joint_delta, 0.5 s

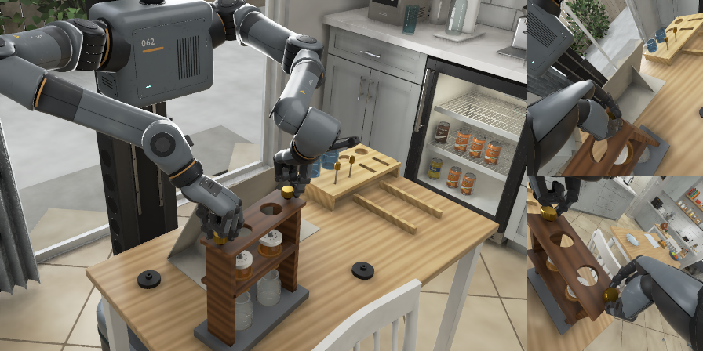R joints 80 81 -93 117 72 -34 32, 593 -201 309, -1 -1 -100, 85 53 -1, 13, tips 16 25 123, 25 64 125, 6 45 64, -14 43 56. L joints 82 20 -69 59 106 -116 -136, 559 35 303, 3 0 -100, 97 -26 3, 0, tips 17 -39 121, 24 -55 122, 6 -45 63, -14 -43 56. Torso joints 727. Base. Camera 1259 -702 937, -64 58 -51, 66 75 3

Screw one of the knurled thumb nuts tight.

R500500500501499500501487t503516496i499486495m500500500r500500500 L514499474502512503475500t501489497i500507498m500500500r500500500
